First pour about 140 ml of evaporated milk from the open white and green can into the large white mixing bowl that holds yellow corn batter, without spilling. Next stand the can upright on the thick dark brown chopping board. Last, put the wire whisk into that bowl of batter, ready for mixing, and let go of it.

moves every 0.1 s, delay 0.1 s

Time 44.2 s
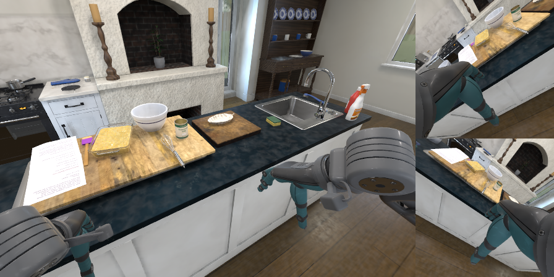C533 R544591320499600500449499586096t515488623i521606624m504606625r487607622e630596286 L439604299500600500550500414096t515512623i521394624m504394625r487393622e394584212 E470533

hold
R500497500 L500497500
R500490500e500490500 L500490500e500491500
R500482500e500483500 L500482500e500481500
R500476500e500476500 L500476500e500477500
R500475500e501473500 L500475500e500477501
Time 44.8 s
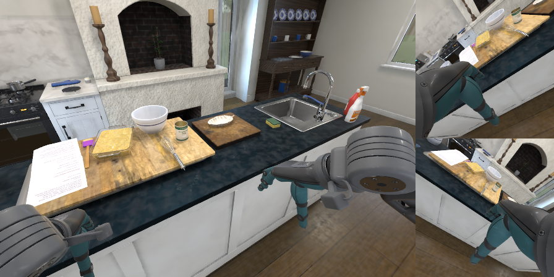C533 R540593321499600501450499587096t515488623i521606624m504606625r487607622e626598286 L435605302500600501549500413096t515512623i521394624m504394625r487393622e389587214 E470533

R500476500e501474500 L500476500e500478501
R500481500e500481500 L500481500e500480500
R500489500e498491500 L500489500e499485499
Re497498500
hold
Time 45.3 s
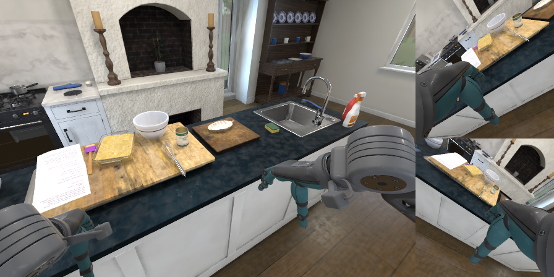C533 R542589320499600500449499586096t515488623i521606624m504606625r487607622e629593286 L437601298500600500551500414096t515512623i521394624m504394625r487393622e393581210 E470533

R500500500
hold
hold
B501500500
B506500499
B512500497
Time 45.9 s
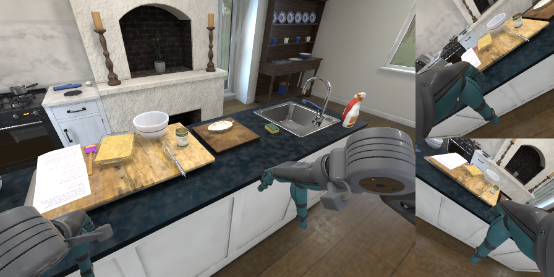C533 R545588320499600500450499586096t515488623i521606624m504606625r487607622e631592286 L440600300500600500550500414096t515512623i521394624m504394625r487393622e395580212 E470533

B519500496
B526500495
B532500494
B538500493
B543501492
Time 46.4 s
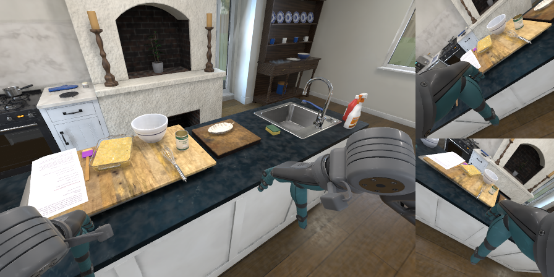C533 R540590321499600500450499586096t515488623i521606624m504606625r487607622e626594287 L435603301500600500550500413096t515512623i521394624m504394625r487393622e389582214 E470533

B548501490
B553501489
B557502489
B561503488
B565503487
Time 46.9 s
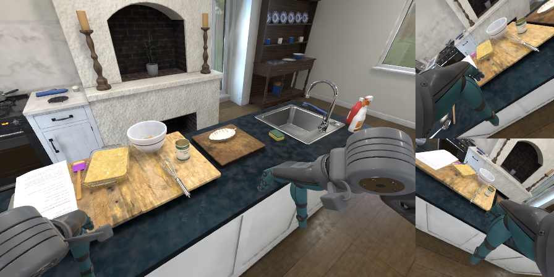C533 R544590324499600500449499586096t515488623i521606624m504606625r487607622e630594290 L439603302500600500551500414096t515512623i521394624m504394625r487393622e395582214 E470533

B568504486
B570505486
B571506486
B573507486
B573507486
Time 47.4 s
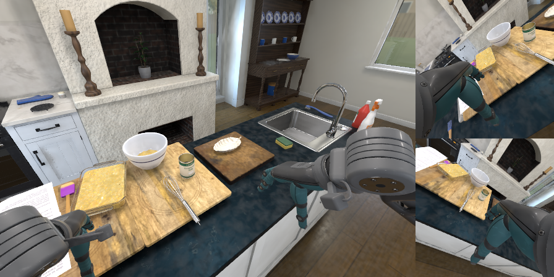C533 R542587322499600500450499587096t515488623i521606624m504606625r487607622e628591287 L437599302500600500550500413096t515512623i521394624m504394625r487393622e391579215 E470533

B573508486
B572509485
B571510485
B569510486
B567510487
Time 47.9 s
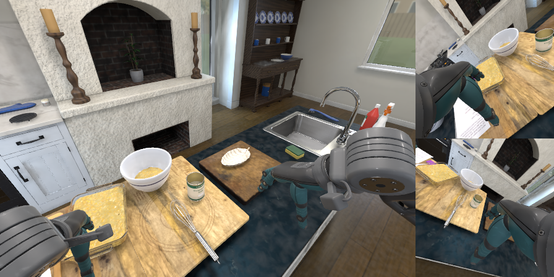C533 R540591326499600500449499586096t515488623i521606624m504606625r487607622e627596292 L436604305500600500550500414096t515512623i521394624m504394625r487393622e390584218 E470533

B564511488
B560511488
B556510489
B552510489
B547510490
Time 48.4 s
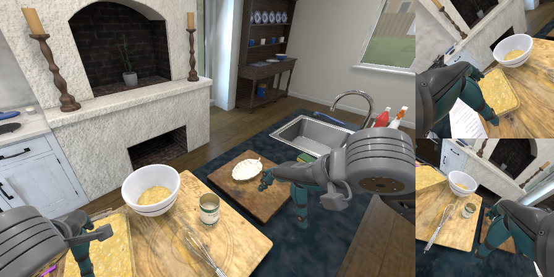C532 R540589324499600500450499586096t515488623i521606624m504606625r487607622e626593290 L435601303500600500550500414096t515512623i521394624m504394625r487393622e390581216 E470533

B541509492
B536508493
B530507494
B524505495
B518504496
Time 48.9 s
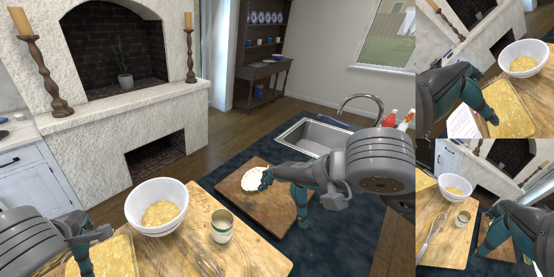C532 R538588321499600501451499587096t515488623i521606624m504606625r487607622e624593285 L433601303500600500548500412096t515512623i521394624m504394625r487393622e386581216 E470533

B511503497
B505501499
hold
hold
hold
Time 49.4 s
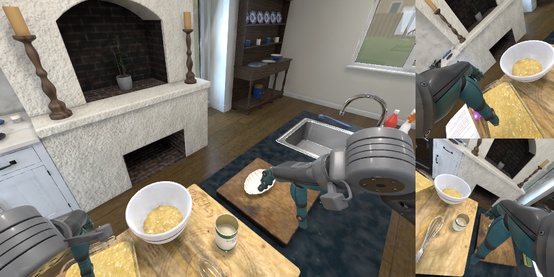C533 R542590320499600500450499587096t515488623i521606624m504606625r487607622e628594285 L437602300500600500550500413096t515512623i521394624m504394625r487393622e392582212 E470533

hold
hold
E497505
E486526
E471553
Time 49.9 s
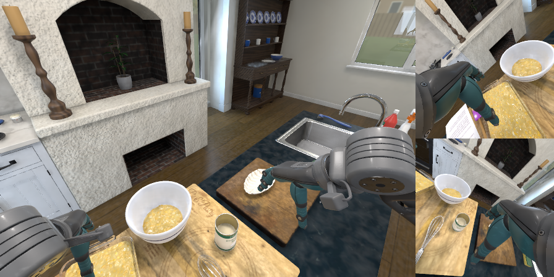C533 R542590320499600500450499586096t515488623i521606624m504606625r487607622e628594285 L437602300500600500550500413096t515512623i521394624m504394625r487393622e392582212 E469533

E460573
E461572
E473550
hold
hold
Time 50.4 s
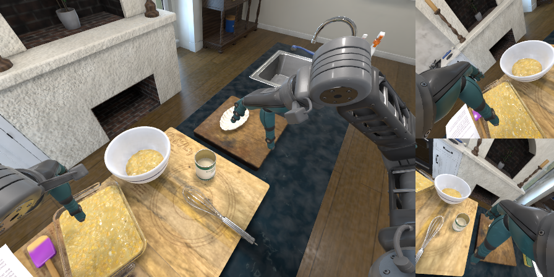C549 R526582328499600500437499577096t515488623i521606624m504606625r487607622e617586308 L426595292500600501563500422096t515512623i521394624m504394625r487393622e395574198 E460551

hold
hold
hold
hold
R497506509498499502500
R493513520495498504500
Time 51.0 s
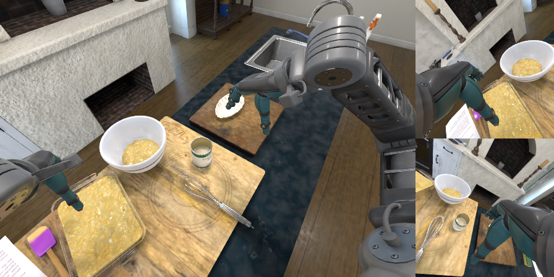C552 R523581330499600500434499575096t515488623i521606624m504606625r487607622e614585312 L424593290500600501566500424096t515512623i521394624m504394625r487393622e396573195 E459553

R490520529492497507500
R488525534490496509500
R488529535488496511500
R488530533488496512500
R488531530487495512500
